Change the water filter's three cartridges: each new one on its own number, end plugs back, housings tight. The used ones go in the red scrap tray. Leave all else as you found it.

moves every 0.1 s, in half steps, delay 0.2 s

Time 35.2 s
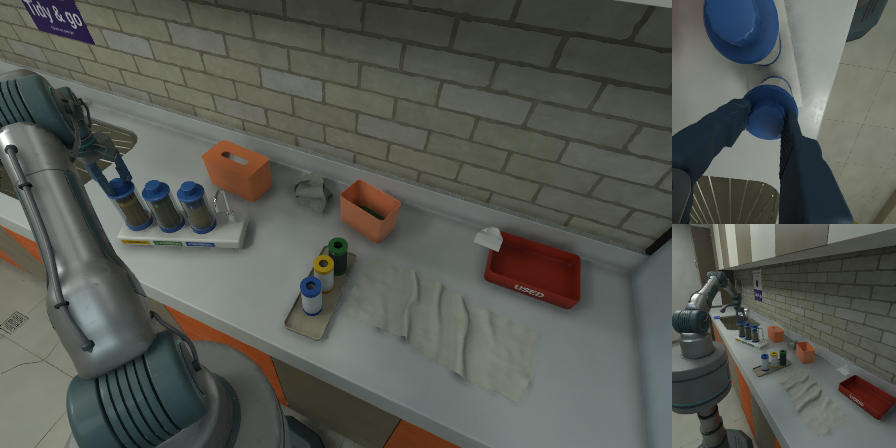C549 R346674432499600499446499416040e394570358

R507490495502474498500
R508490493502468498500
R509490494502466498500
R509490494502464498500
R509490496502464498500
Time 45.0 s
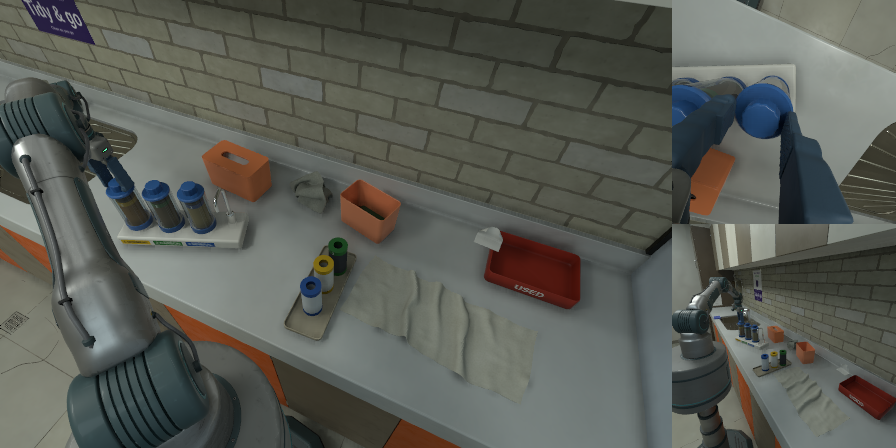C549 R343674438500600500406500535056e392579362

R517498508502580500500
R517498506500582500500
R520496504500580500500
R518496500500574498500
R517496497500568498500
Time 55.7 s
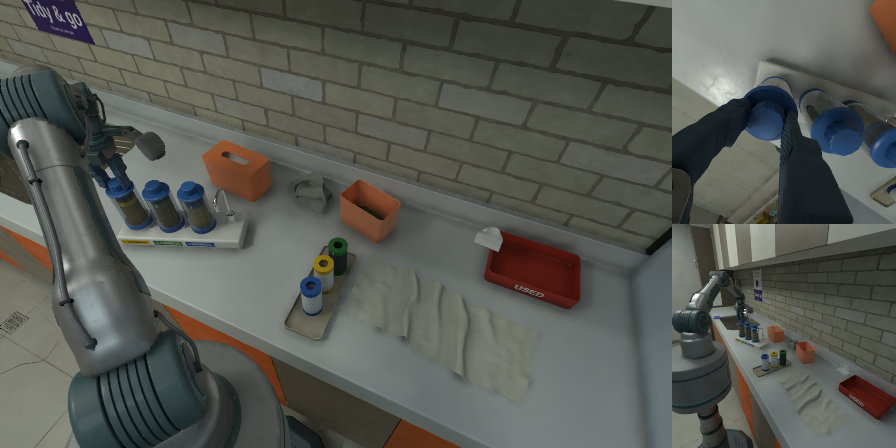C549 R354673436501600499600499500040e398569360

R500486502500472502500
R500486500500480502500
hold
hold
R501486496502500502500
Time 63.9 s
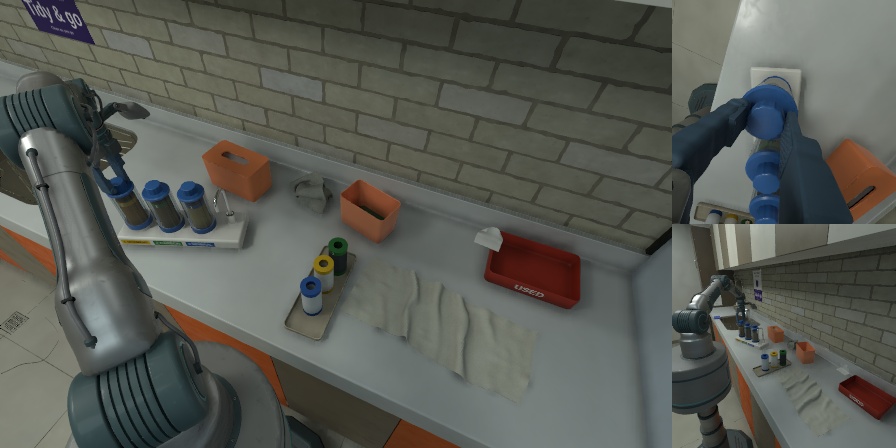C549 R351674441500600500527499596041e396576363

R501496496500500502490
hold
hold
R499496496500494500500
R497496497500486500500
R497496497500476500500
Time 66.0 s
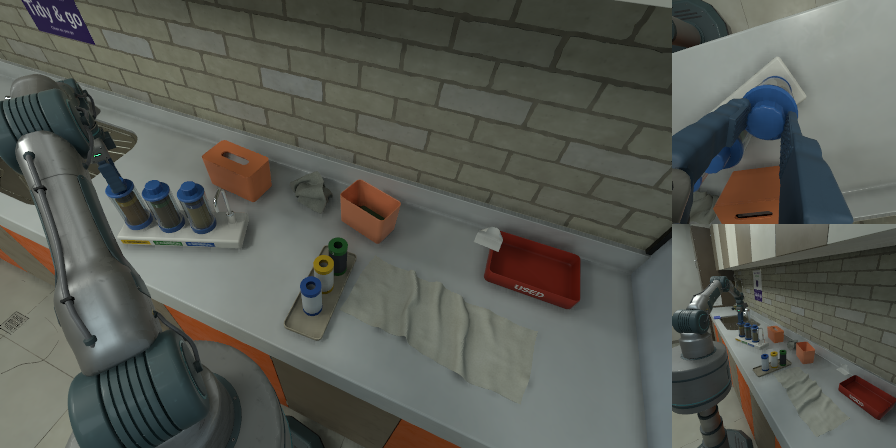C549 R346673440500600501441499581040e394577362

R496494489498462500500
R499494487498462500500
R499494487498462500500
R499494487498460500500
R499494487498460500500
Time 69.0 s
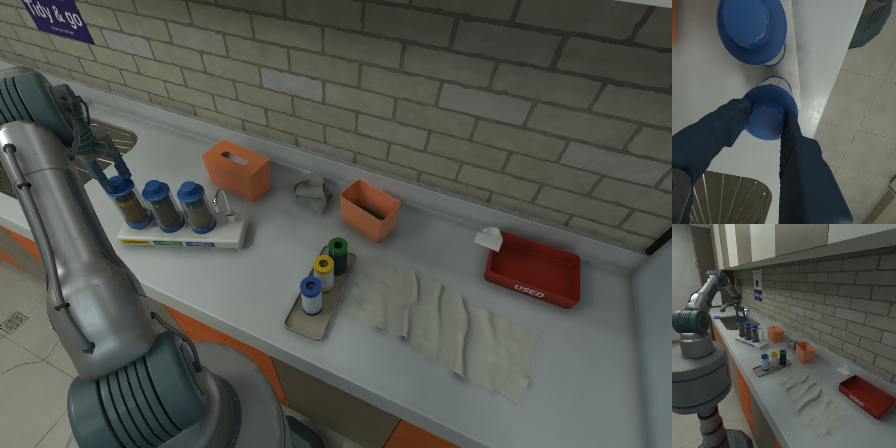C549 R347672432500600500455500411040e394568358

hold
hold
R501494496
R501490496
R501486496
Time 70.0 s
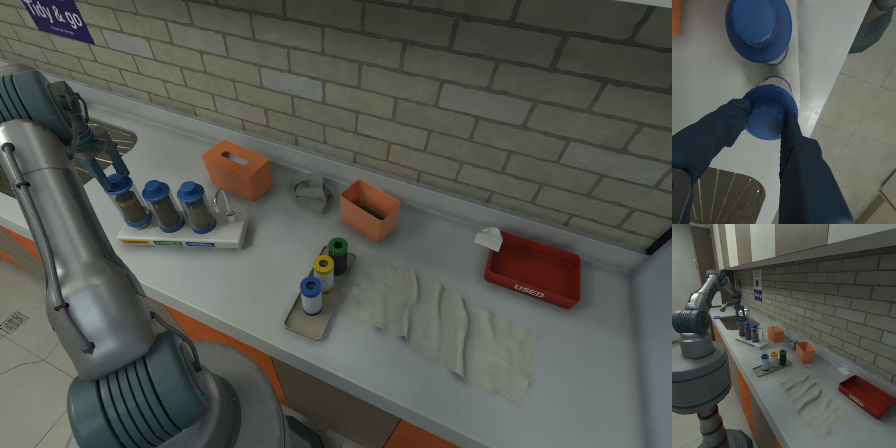C549 R347670431500600500459500409040e395568357

R501478496
R501462496
R501450496
R501436496
R502428498
R502426498
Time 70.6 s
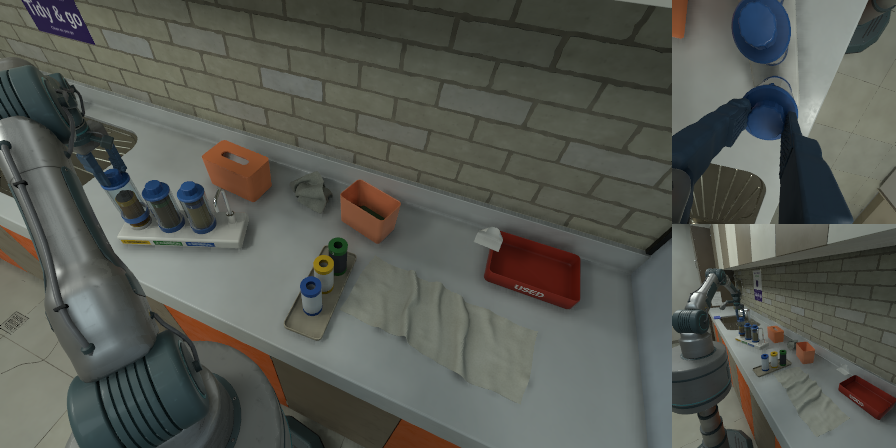C549 R347665431500600500459500409040e396565356

R503428497
R501428496
R501428496
R501436496
R501444496
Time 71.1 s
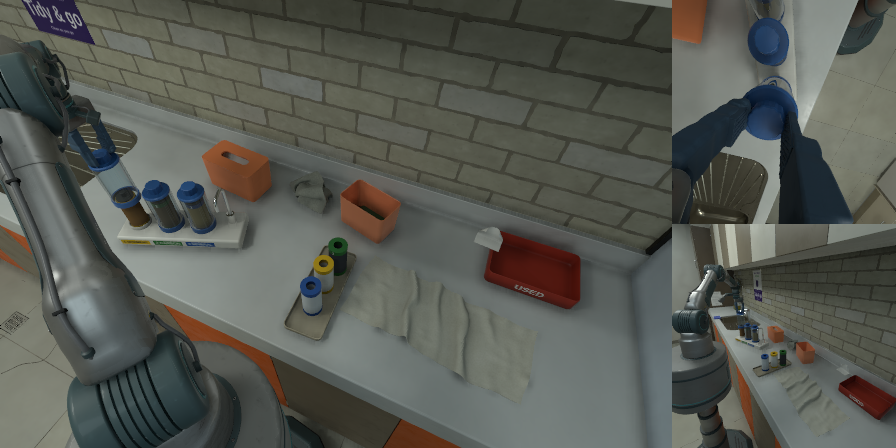C549 R347647431500600500459500409040e398560353

R501460496
R502472498
R502484498
hold
hold
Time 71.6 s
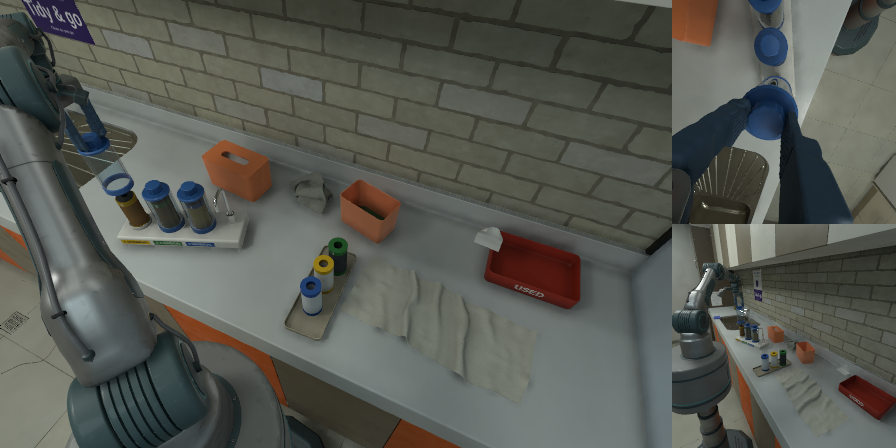C549 R347636431500600500459500409040e398558352

R502496490500502500500
R503496484500506500500
R507498477502512500500
R511498470502518500500
R515498460500526500500
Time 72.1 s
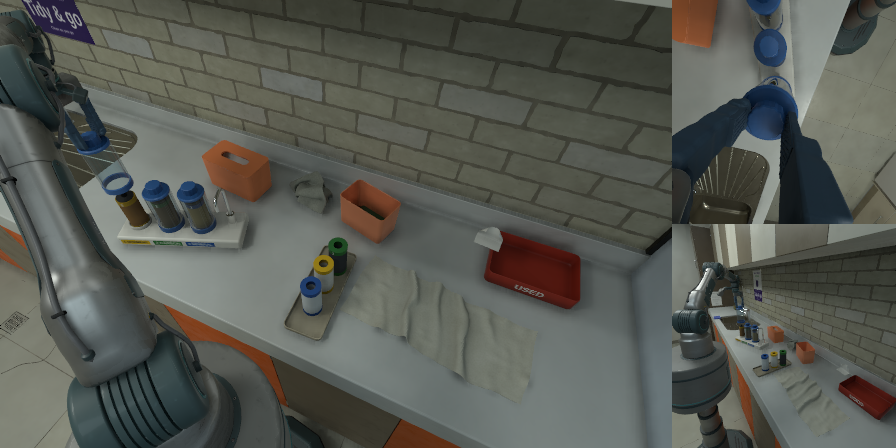C549 R348635431500600499458499409040e399557351

R518498455500530500500
R521500449500534500500
R522502445500536500500
R524502446500538500500
R525504450498536500500
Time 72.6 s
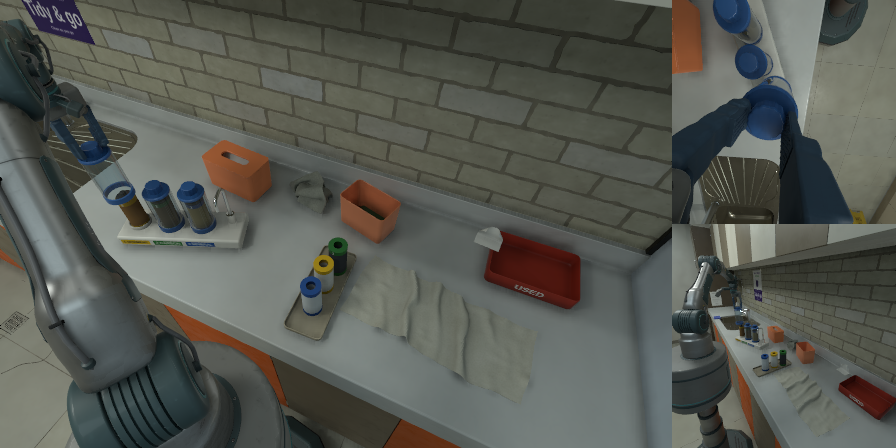C549 R351636422500600500438500421040e402548344

R528504453498536500500
R532506456500538500500
R540508455500538500500
R546510459500536500500
R553512464500536498500
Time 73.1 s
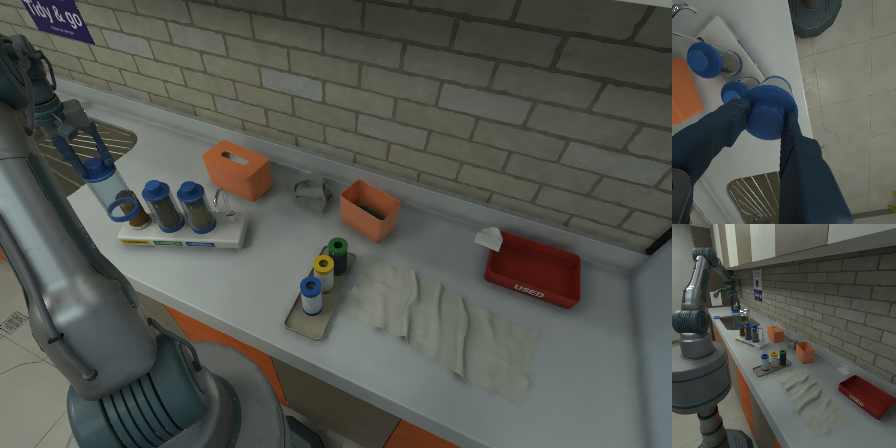C549 R358639410499600500416500446040e407539336

R555516471500538498500
R557518473500538500500
R557520473500536500500
R559520474500536498500
R561522474500538498500
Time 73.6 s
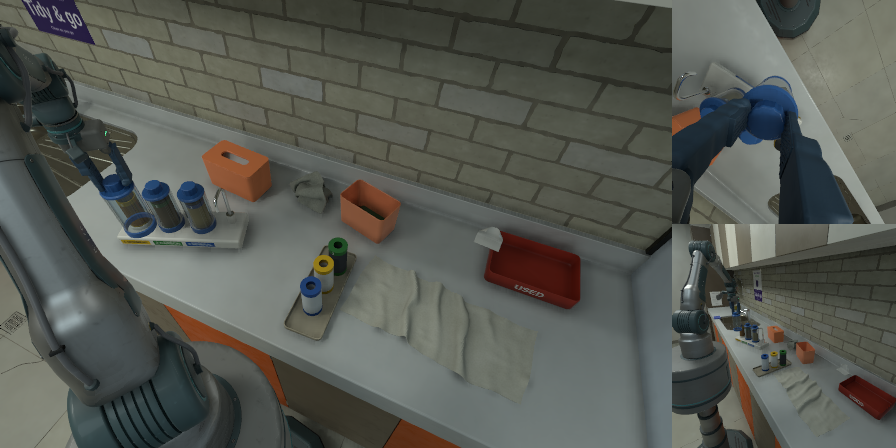C549 R371643402499600500403499476040e414533330

R561522474500538500500
R562520470500536500500
R562520470500536498500
R561520472500536498500
R560522476498538498500
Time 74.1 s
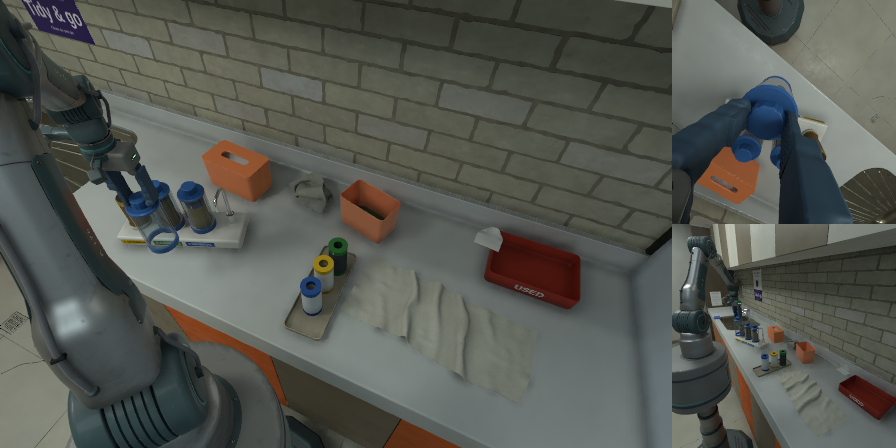C549 R385650397499600500400499508040e421529327

R562520478500538500500
R561520480500538500500
R561520480500536498500
R561522482498536498500
R561522482500536498500
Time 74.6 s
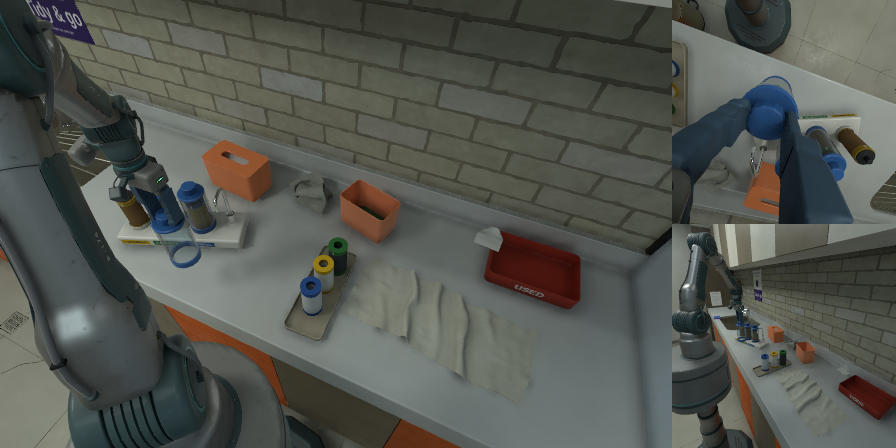C549 R401656391499600500409499541040e426527325

R561524482500538500500
R563524483500538498500
R563524483500538498500
R565524485500536498500
R563524485500536500500
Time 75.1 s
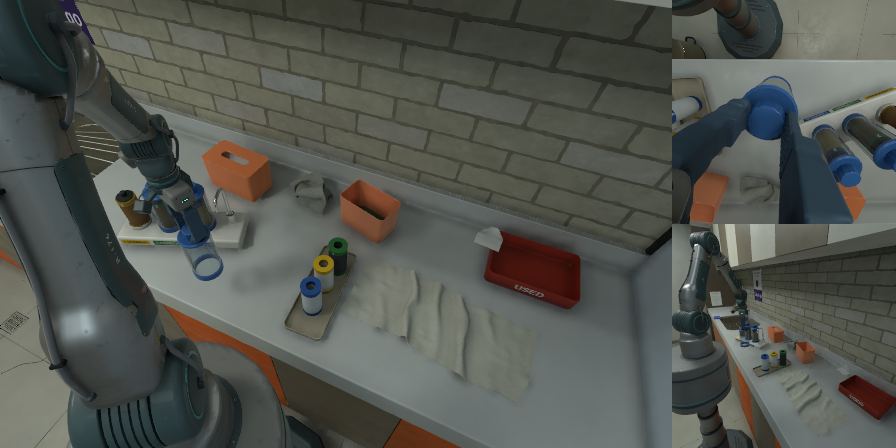C549 R416662388499600500427499568040e432527326

R563524485500536500500
R562522487500536498500
R560524488498536498500
R552534489498532498500
R539546490500526498500
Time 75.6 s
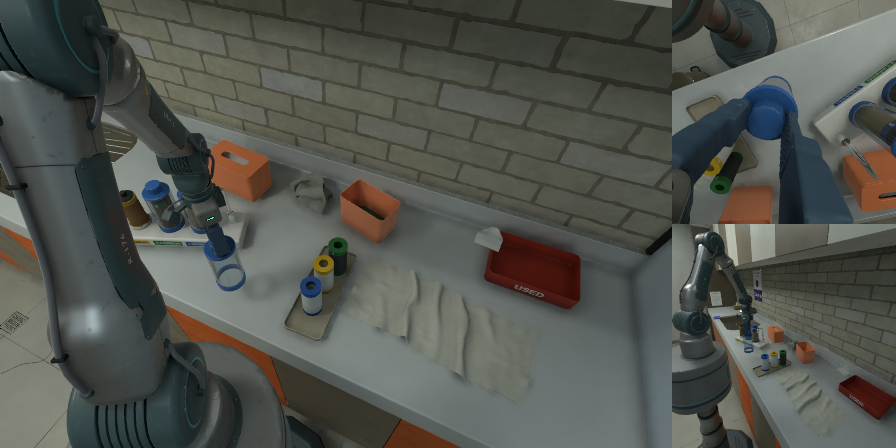C549 R430669385499600501449499586040e438528328

R522552490500514498500
R509548494
R501538496
R498526498
hold
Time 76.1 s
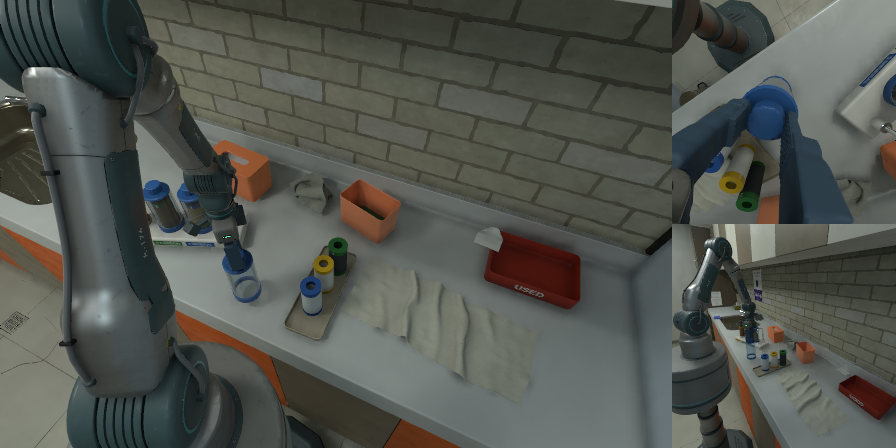C549 R440681383500600500469500595040e441533338

R501500496
hold
hold
hold
R500500498
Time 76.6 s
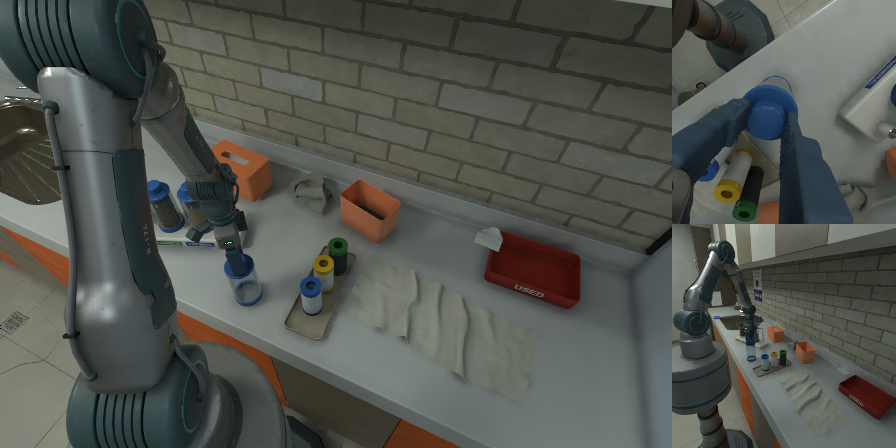C549 R440685383500600500469500595040e441535341

hold
R500500498
R500500498
hold
hold
hold
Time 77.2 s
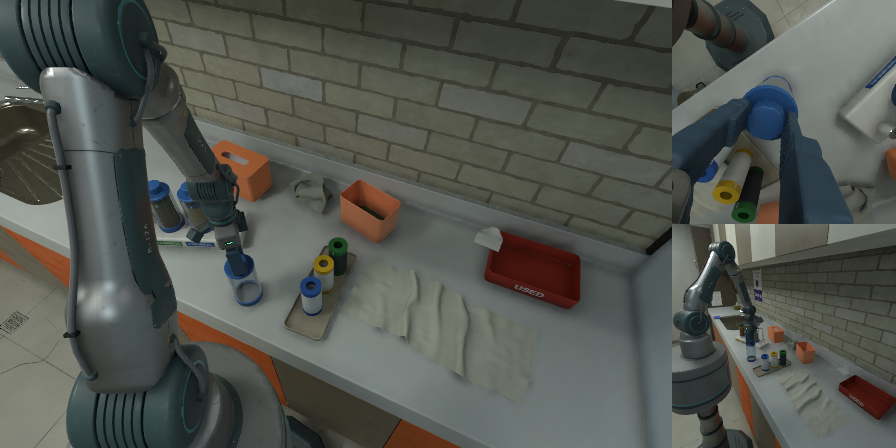C549 R440686383500600500469500595040e441536341

R501498496
R503500497
hold
R500498498
hold
hold
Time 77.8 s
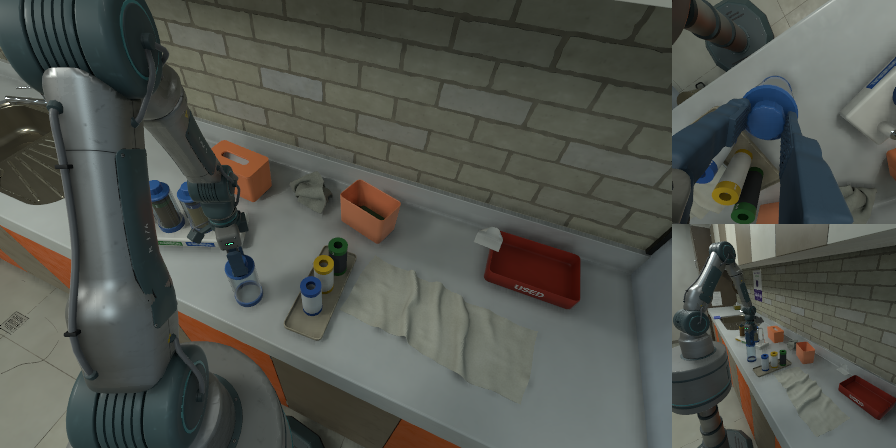C549 R440686383500600500469500595040e441536342

hold
R501500496500500500514
R501498496500500500508
hold
hold
R500498498500500500507
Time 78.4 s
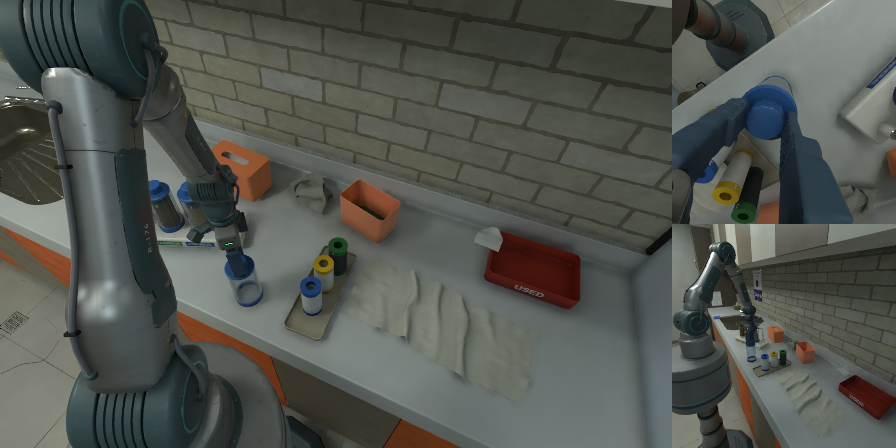C549 R440686383501600500469500595050e441536342

hold
R500496500
R500494502
R499494504
hold
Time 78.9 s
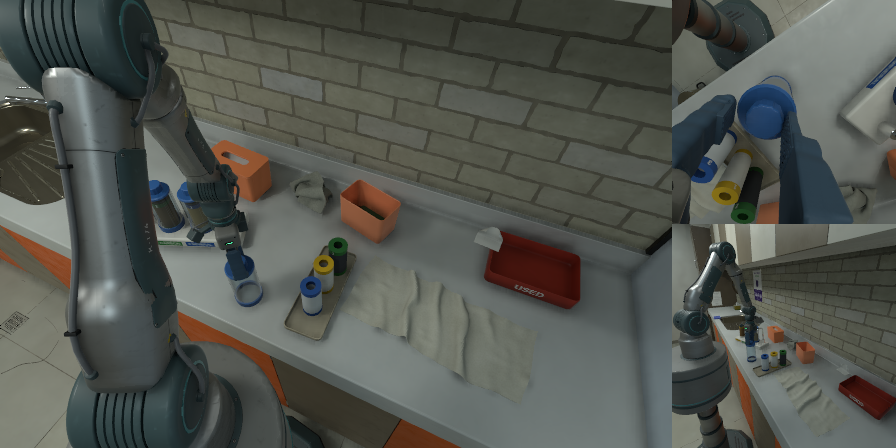C549 R440686384501600500469500595056e441536342

hold
hold
R501490496
R501478496
R502458498
R502442498502502500500
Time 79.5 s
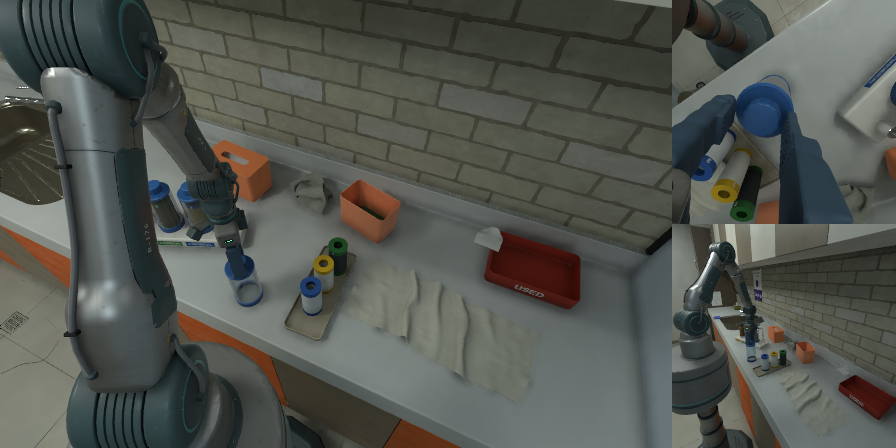C549 R440685385501600500469500595056e441536342

R497426503502504500500
R488418510500510502500
R470430526500520502500
R452452541500532500500
R441474547498536500500
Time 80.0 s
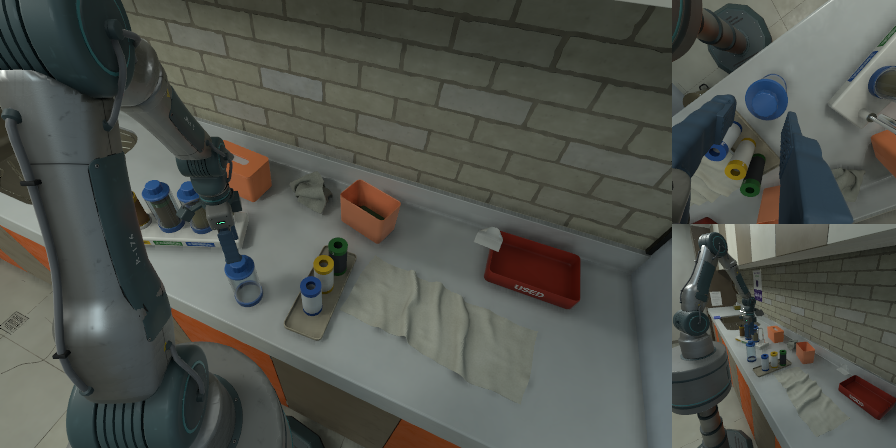C549 R439669386500600500473500596056e441529330

R439484546500538500500
R441486545500538500500
R441484545502538500500
R443484547502536500500
R442488549502536500500
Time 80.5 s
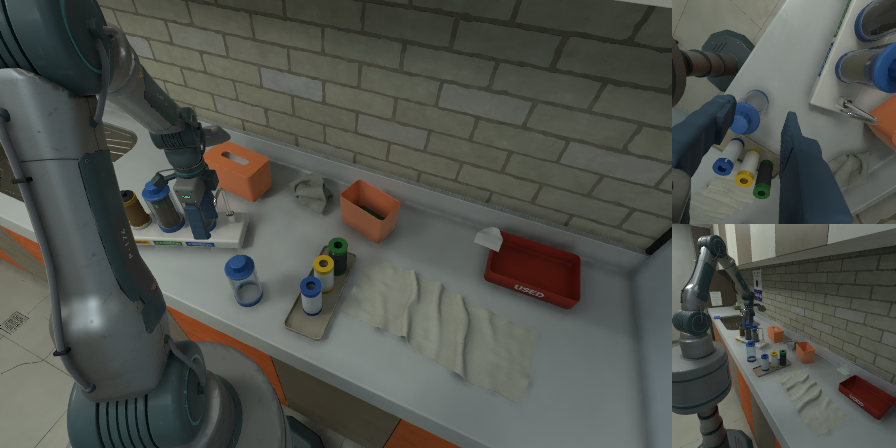C549 R424663398501600499505501600056e435530332

R442492551500536502500
R440494551500536502500
R440496551502536500500
R440498551502538500500
R440500551502538500500
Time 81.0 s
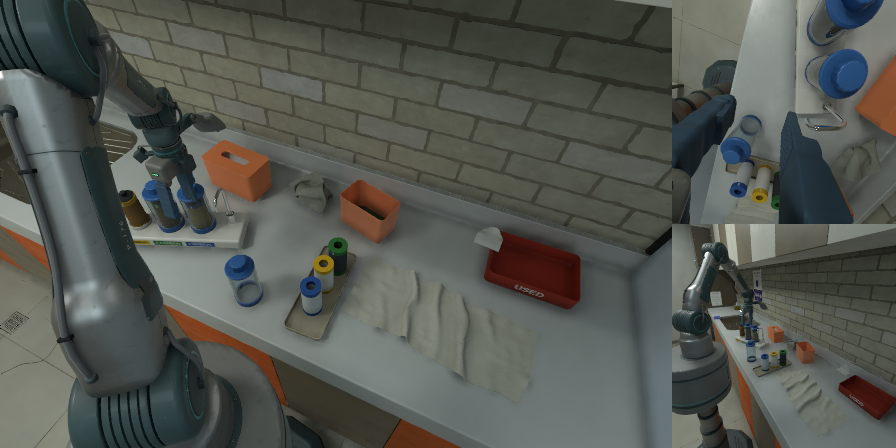C549 R409661412500600499537501593056e428535340

R440502553502536500500
R439504555502536500500
R439504556502536500500
R437506554500536502500
R438508552500536502500
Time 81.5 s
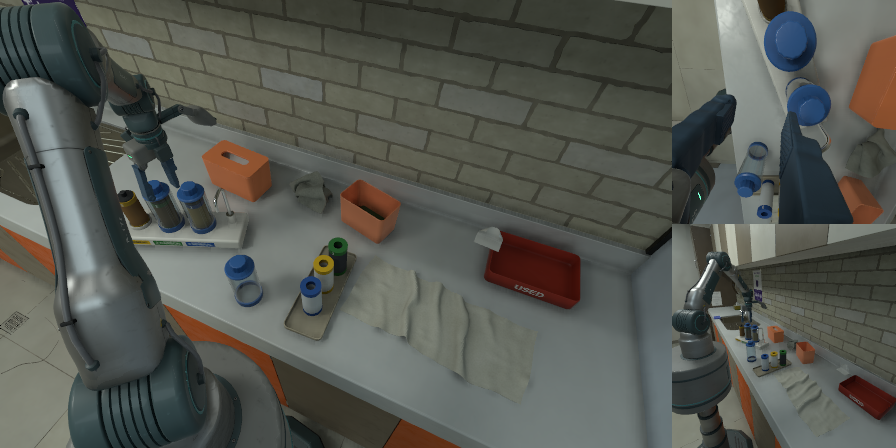C549 R394662426501600500565500576056e420544349

R443518545502532500500
R455528537502524500500
R475540521502514500500
R491544506
R501538496
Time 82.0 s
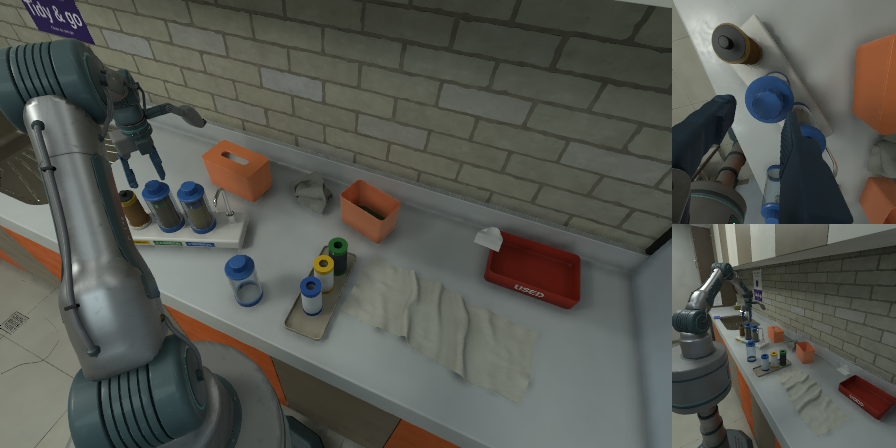C549 R380666437501600499582500557056e412558359

R501526494
R501512496
hold
R501498496
hold
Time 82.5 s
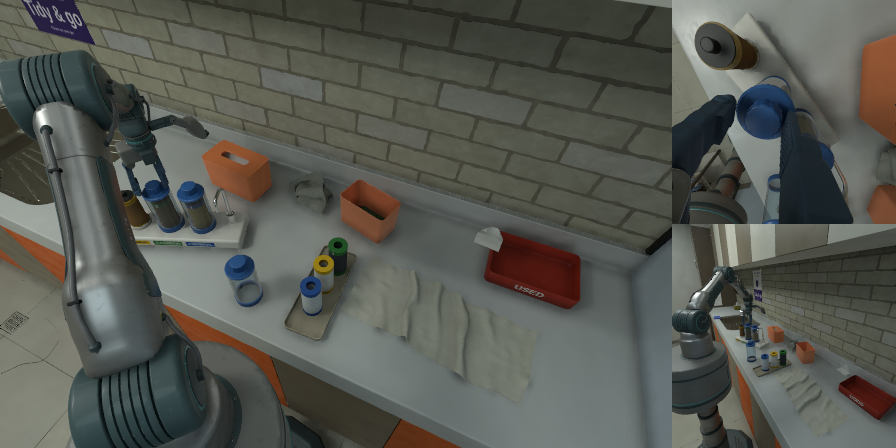C549 R379675438500600500584500555056e410562362

hold
R497498493500500500492
R495498493500500500482
R495498493
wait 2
R499496496500500500490
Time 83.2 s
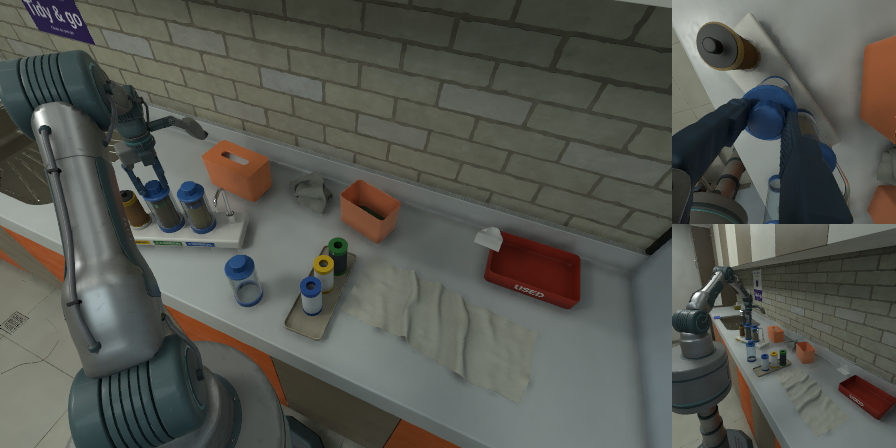C549 R379675438500600500584500555041e410562361

R499496496500500500490
R499496496500498500490
R499498496500494500500
R498498498500486500500
R498498500500476500500
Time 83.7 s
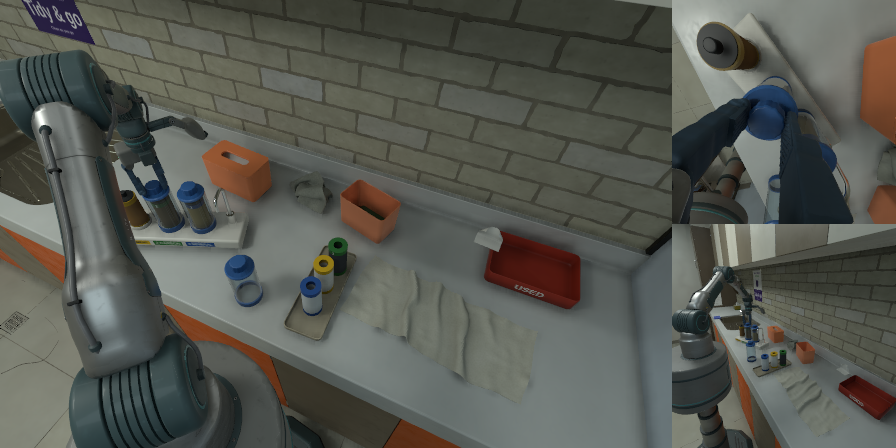C549 R379675438500600500583500555040e410562361

R496496501500468500500
R496496501502462500500
R493496503502454502500
R493496503502446502500
R491496502500440502500
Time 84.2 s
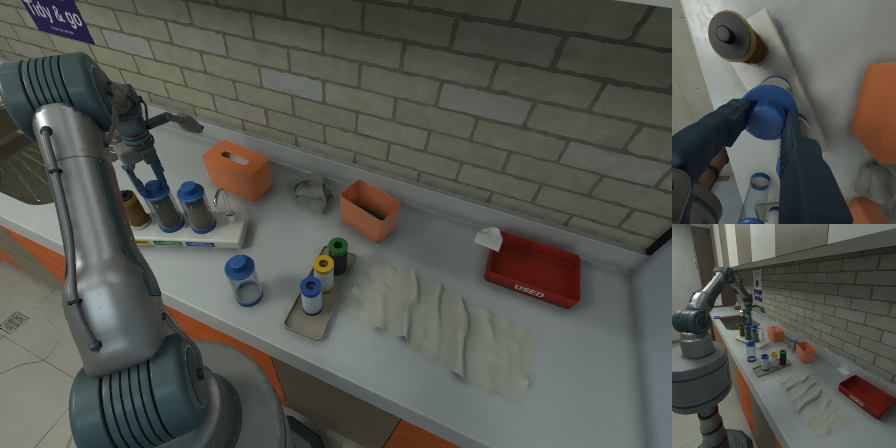C549 R378675439501600500569500573040e409563362

R489498502500438502500
R489498502500436502500
R490498500500438502500
R490498498500438502500
R489498496500438502500
